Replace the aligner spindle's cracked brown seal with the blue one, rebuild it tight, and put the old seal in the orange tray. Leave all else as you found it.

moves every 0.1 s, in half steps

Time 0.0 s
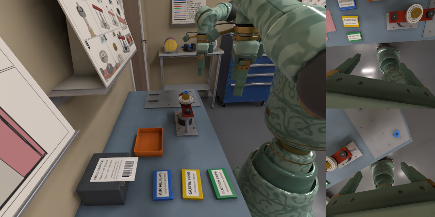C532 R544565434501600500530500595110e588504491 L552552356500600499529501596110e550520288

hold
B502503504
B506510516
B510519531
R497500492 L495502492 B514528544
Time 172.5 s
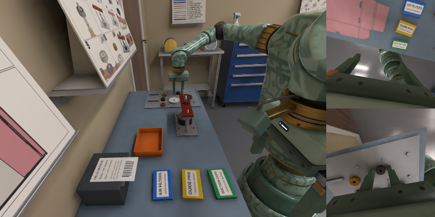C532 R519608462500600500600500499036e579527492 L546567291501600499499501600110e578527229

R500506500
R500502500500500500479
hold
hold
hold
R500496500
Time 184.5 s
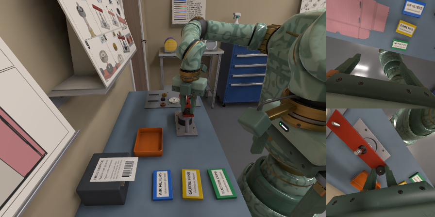C532 R520583373500600500582500443025e536519443 L546567291501600499499501600110e578527229

R503500503500618500500
R503500503500618500500e498532505
R503500501500618500500
R503500501500618500500
R504500500498616501500
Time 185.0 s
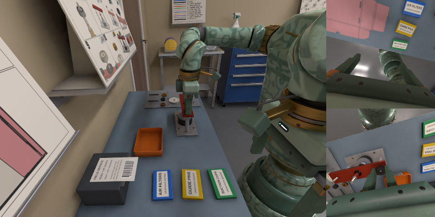C532 R520583373500600501487500401025e536526443 L546567291501600499499501600110e578527229

R504500500498616501500
R504500500497618499500
R504500500497618499500
R502500499498618501500
R502500499500618500500
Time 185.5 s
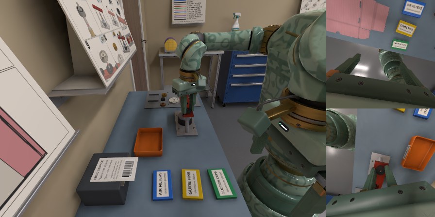C532 R520583373500600501406500466025e536533443 L546567291501600499499501600110e578527229

R502500499498618501500
R502500499498618501500
R502500499498618501500
R502500499498610501515e503540492
R502500499500568500511
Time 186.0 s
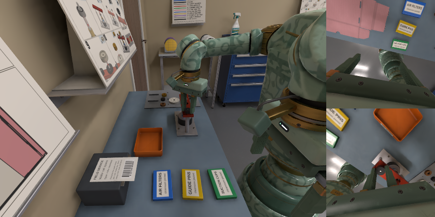C532 R520583373500600500425500567033e536542442 L546567291501600499499501600110e578527229

R502500499500524500500
hold
R500500500500492500500
R500500500500450500500
R500498500500406500500
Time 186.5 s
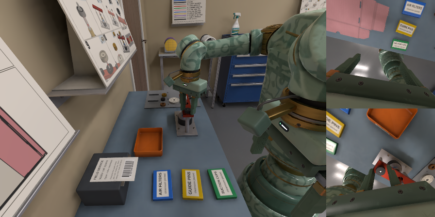C532 R520583373500600500423500564036e536542441 L546567291501600499499501600110e578527229

R503498501500386500500
R503498501500384500500
R500498500500382500500
R500498500500382500500
R500498500500382500500
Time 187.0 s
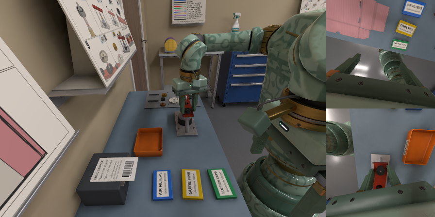C532 R520583373500600500408500462036e536533443 L546567291501600499499501600110e578527229

R502498499500384500500
R502498499500382500500
R501498502500382500500
R501498502500384500500
R500500500500384500500
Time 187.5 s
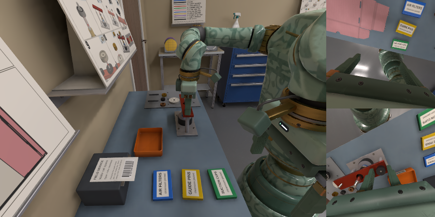C532 R520583373500600500491500400036e536525443 L546567291501600499499501600110e578527229

R502500499500382500500
R500498500500382500500
R500498500500384500500
R501498502500384500500
R503498501500382500500
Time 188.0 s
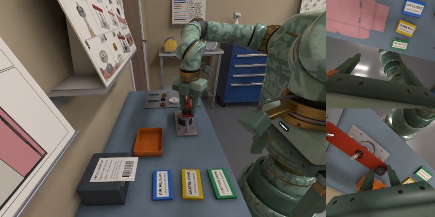C532 R520583373500600500584500446036e536519443 L546567291501600499499501600110e578527229

R502498499500382500500
R500500500501382502500
R500500500501382502500
R502498499502382499500
R502498499502382499500
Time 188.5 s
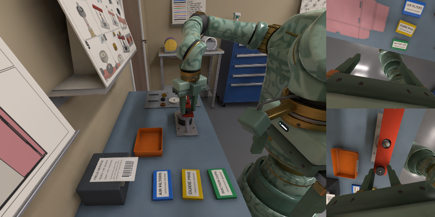C532 R520583373500600500586500551036e537513441 L546567291501600499499501600110e578527229

R500498500502382499500
R501498502500382500500
R501500502502384499500
R500500500502392499484
R502498499499430498500
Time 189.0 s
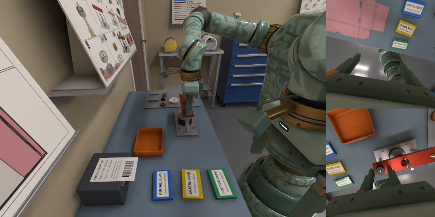C532 R520583373500600501497499600027e538509440 L546567291501600499499501600110e578527229

R500498500500474500500
hold
hold
R501498502500500500493
R501498502500500500504
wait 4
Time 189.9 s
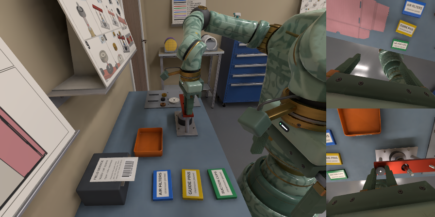C532 R520583373500600500485500599025e538509440 L546567291501600499499501600110e578527229

R500498500500550500500
R500498500500598500500e497520508
R501498502498616501500
R501498502498618501500
R501498502498618501500
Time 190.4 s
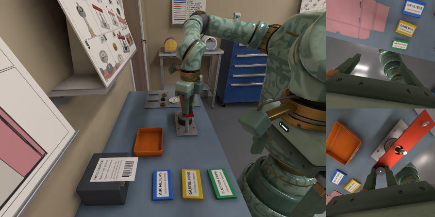C532 R520583373500600500568500573025e537513441 L546567291501600499499501600110e578527229

R501498502498618501500
R501498502500618500500
R501498502500618500500
R503498501500618500500
R503498501501618502500
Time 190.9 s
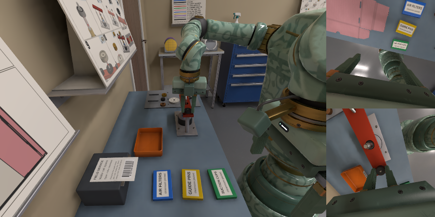C532 R520583373501600500596500473025e537518442 L546567291501600499499501600110e578527229

R503498501499618503500
R503498501498618501500
R503498501500618500500
R503498501500618500500
R503498501500618500500
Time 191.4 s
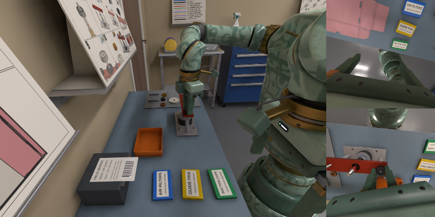C532 R520583373500600500520500402025e536523443 L546567291501600499499501600110e578527229

R503498501500616500500
R503498501498616501500
R503498501498618501500
R503498501500618500500
R503498501500618500500
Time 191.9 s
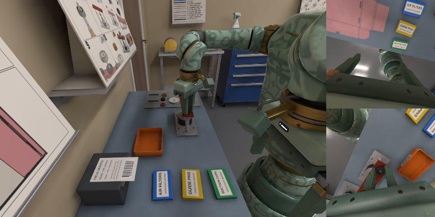C532 R520583373500600501422500437025e536530443 L546567291501600499499501600110e578527229

R502498499498618501500e500538500
R502498499498618501500
R502498499498618501500
R502498499498618501500
R502498499498618501500
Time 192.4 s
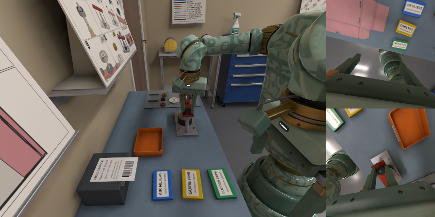C532 R520583373500600501409500541025e536539442 L546567291501600499499501600110e578527229

R502498499498608501514
R502498499498568501511
R502500499498526501500e503516497
hold
R500500500500490500500
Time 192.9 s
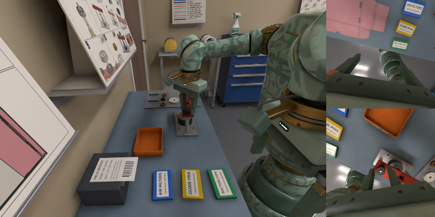C532 R520583373500600500433500574036e537544441 L546567291501600499499501600110e578527229

R501498502500450500500
R501498502500408500500
R502500499500386500500
R502500499502382499500
R500498500502382499500
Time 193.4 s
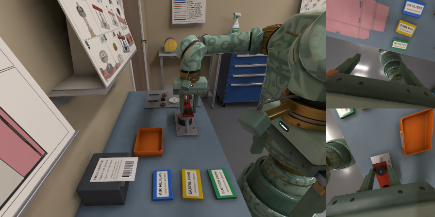C532 R520584373500600501400500494036e536537442 L546567291501600499499501600110e578527229

R501498502500382500500
R501498502500382500500
R500498500500382500500
R502498499500382500500
R502498499500384500500
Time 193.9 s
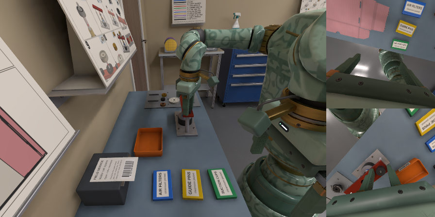C532 R520583373500600500460500408036e536529443 L546567291501600499499501600110e578527229

R501498502500384500500
R500498500500384500500
R500498500500384500500
R502498499500382500500
R503498501500382500500
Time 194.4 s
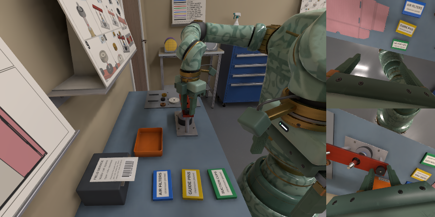C532 R520583373500600500563500422036e536521443 L546567291501600499499501600110e578527229

R503500501502382499500
R500500500502382499500
R500498500500382500500
R500498500500382500500e502488499
R501498502500384500500
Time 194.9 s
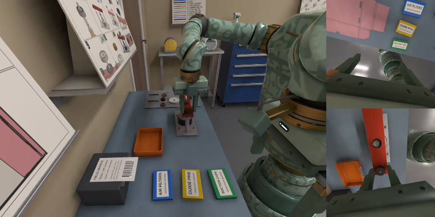C532 R520583373500600500598500520036e537516442 L546567291501600499499501600110e578527229

R500498500500382500500
R502498499502382499500
R502500499502382499500
R502500499502382499500
R500498500500382500500
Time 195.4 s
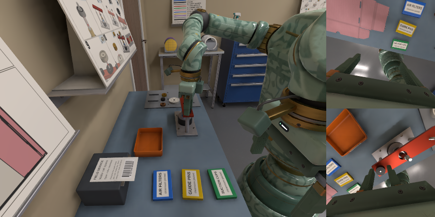C532 R520583373500600500526500596036e537512441 L546567291501600499499501600110e578527229

R501498502499390498484
R501498502500432500500
R501498502500476500500
hold
R500498500502500499493
R500498500500500500504
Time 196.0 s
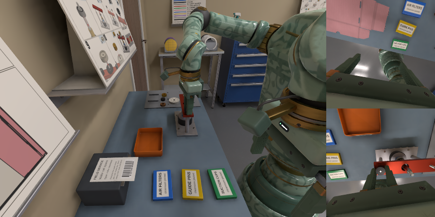C532 R520583373500600500485500599025e538510441 L546567291501600499499501600110e578527229

hold
hold
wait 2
R501500502500550500500
R501500502501598502500
R501500502501616502500
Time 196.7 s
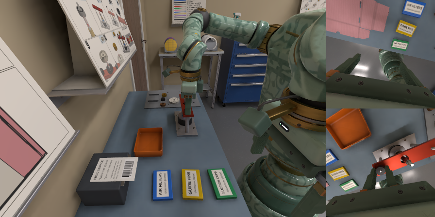C532 R520583373500600500530500595025e538511441 L546567291501600499499501600110e578527229

R501500502500618500500
R501500502498618501500
R501500502498618501500
R501500502498618501500
R501500502498618501500
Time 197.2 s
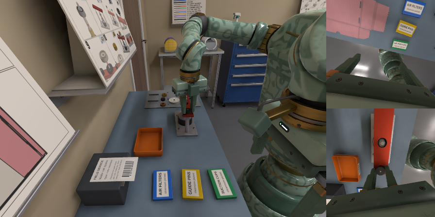C532 R520583373500600500599500517025e537515442 L546567291501600499499501600110e578527229

R501500502500618500500
R501500502500618500500e497524503
R503500501500618500500
R503500501501618502500
R503500501501618502500
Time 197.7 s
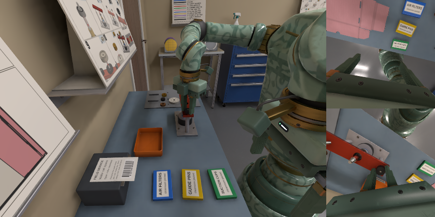C532 R520583373500600500560500420025e536521442 L546567291501600499499501600110e578527229

R503500501498618501500
R503500501498618501500
R503500501500616500500
R503500501500618500500e498534501
R503500501498618501500
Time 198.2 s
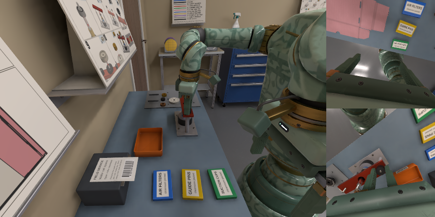C532 R520583373500600501456500410025e536528443 L546567291501600499499501600110e578527229

R503500501498618501500
R503500501498618501500
R502500499498618501500
R502500499498618501500
R502500499498618501500
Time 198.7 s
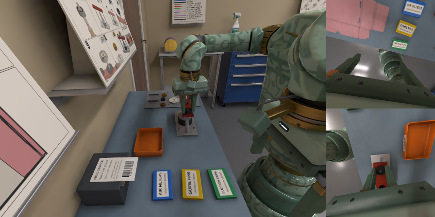C532 R520584373500600501400500498025e536535442 L546567291501600499499501600110e578527229

R502500499498618501500
R502500499498616501500
R502500499498608501514e504538494
R502500499498570501511
R502500499498526501500
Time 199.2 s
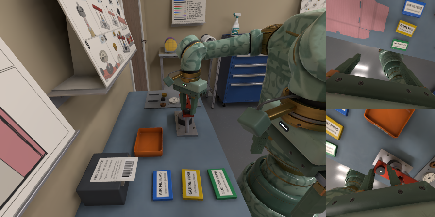C532 R520584373500600500433500574036e536544441 L546567291501600499499501600110e578527229

hold
R500498500500490500500
R500498500500450500500
R500498500500408500500
R503500501500386500500
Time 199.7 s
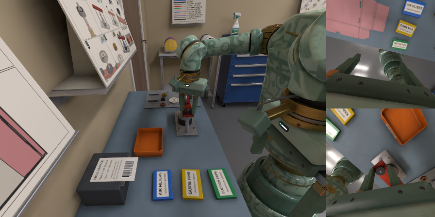C532 R520584373500600500407500537036e536541442 L546567291501600499499501600110e578527229

R501500502500382500500
R500498500502382499500
R500498500502382499500
R502498499500382500500
R503498501500382500500
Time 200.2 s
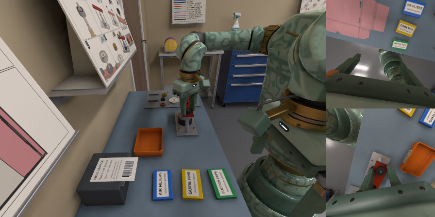C532 R520584373500600500425500434036e536532443 L546567291501600499499501600110e578527229

R501498502500384500500
R500498500500384500500
R500498500500384500500
R502498499500382500500
R502498499500382500500e501480497
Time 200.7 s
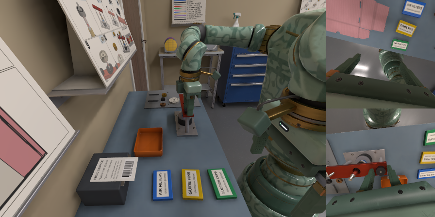C532 R520584373500600500524500403036e536524443 L546567291501600499499501600110e578527229

R500498500500384500500
R501498502500382500500
R501500502500382500500
R500498500500382500500
R502498499502382499500
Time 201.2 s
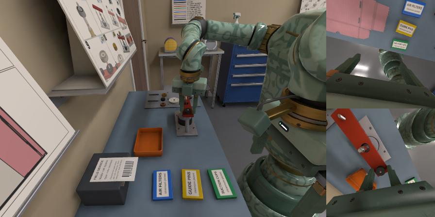C532 R520584373500600500597500477036e537518443 L546567291501600499499501600110e578527229

R502498499502382499500
R500500500500382500500
R500500500500382500500
R501498502502384499500
R502498499502384499500
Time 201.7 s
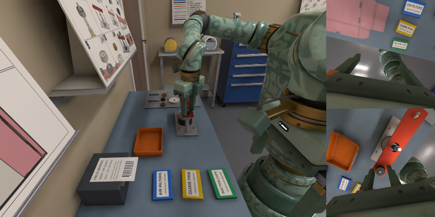C532 R520584373500600501565500576036e537513441 L546567291501600499499501600110e578527229

R502500499500382500500
R500498500500382500500
R501498502502390499464
R502498499502430499500
hold
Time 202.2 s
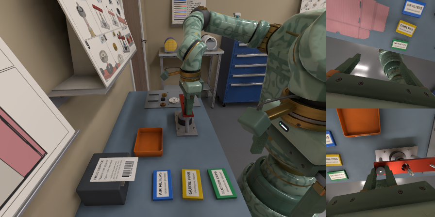C532 R520583373500600500485500599024e538509440 L546567291501600499499501600110e578527229

hold
hold
R503500501500500500500
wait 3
R503500501500546500500
R503500501500590500500
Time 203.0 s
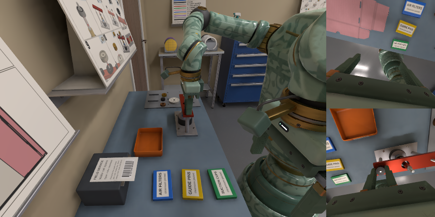C532 R520583373500600501507500600024e538510440 L546567291501600499499501600110e578527229

R503500501497608499500
R503500501498610501500
R501500502498612501500
R501500502498612501500e497524508
R501500502498610501500
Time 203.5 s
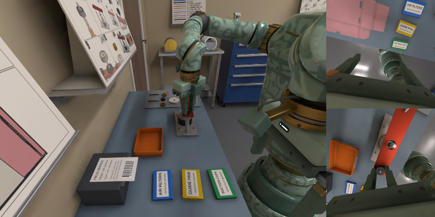C532 R520584373500600501588499547024e537514441 L546567291501600499499501600110e578527229

R501500502498610501500
R503500501498612501500
R503500501499612503500
R503500501499610503500
R503500501499610503500
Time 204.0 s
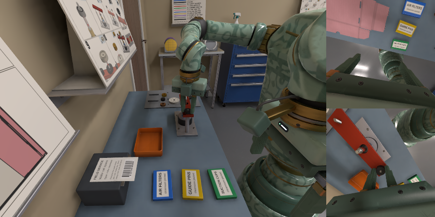C532 R520584373500600500586500449024e536519442 L546567291501600499499501600110e578527229

R503500501500610500500
R503500501500610500500
R503500501500610500500
R503500501500610500500
R503500501498610501500
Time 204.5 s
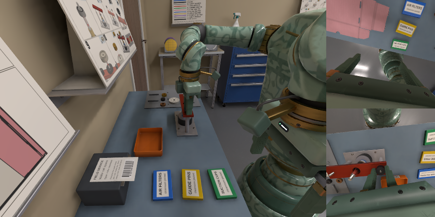C532 R520584373500600501503501400024e536524443 L546567291501600499499501600110e578527229

R503500501498608501500
R503500501498600501500e499532503
R503500501500590500500
R503500501500584500500
R503500501500586500500
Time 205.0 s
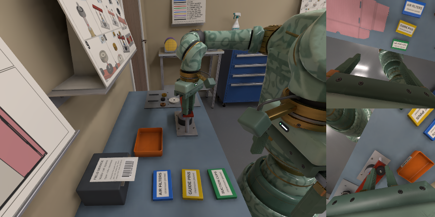C532 R520584373500600500427500431026e536530443 L546567291501600499499501600110e578528229

R501500502498586501500
R501500502500578500500
R501500502500548500500
R503500501500520500500
hold
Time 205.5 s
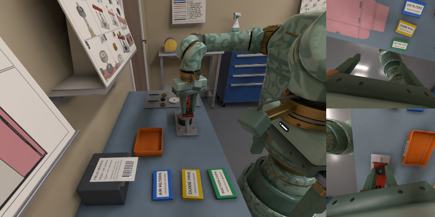C532 R520584373500600500405500469025e536534443 L546567291501600499499501600110e578528229

hold
R501500502500502500515
R501500502500502500511
hold
R502498499
hold
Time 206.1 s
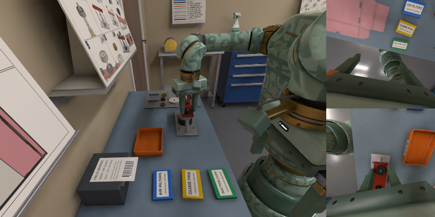C532 R520584373500600500405500470036e536534443 L546567291501600499499501600110e578528229

R502492499
R500484500
R500476500
R501470502500494500500
R498458507500460500500
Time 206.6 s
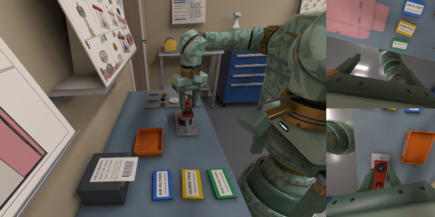C532 R520579373500600500405500468036e536531443 L546567291501600499499501600110e578528229

R495450519500422500500
R486456546502398499500
R477470572502388499500
R472490586500382500500
R469506590500380500500
